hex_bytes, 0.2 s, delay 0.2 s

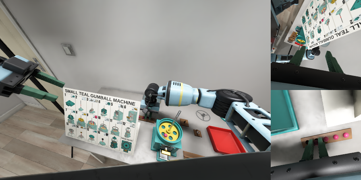R 83 538 325, -4 99 -17, -97 0 24, 15. L -264 203 223, 65 74 17, -25 0 97, 59. Base. Camera 575, 0 67 74, 100 0 0

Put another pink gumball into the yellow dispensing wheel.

83777D6F27EA8558F6EA6800800800800800800762800800800
